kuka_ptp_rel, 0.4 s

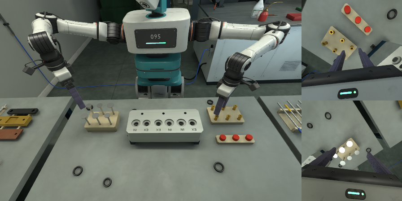R joints 135 64 -125 105 -71 92 -100, 419 -356 227, 0 0 -100, -71 -71 0, 128. L joints 99 75 -101 124 -89 87 -80, 361 322 108, 0 0 -100, 78 -63 0, 54. Torso joints 348. Base. Camera 861 58 664, -70 -11 -71, -9 99 -7

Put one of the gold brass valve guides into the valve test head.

R: PTP_REL {A1 -0.04, A2 -0.04, A3 0.00, A4 -0.06, A5 0.01, A6 -0.02, A7 -0.03}
L: PTP_REL {A1 -2.60, A2 -0.43, A3 -1.31, A4 -0.40, A5 -2.60, A6 -2.74, A7 0.28}
L: GRIP(35.2)
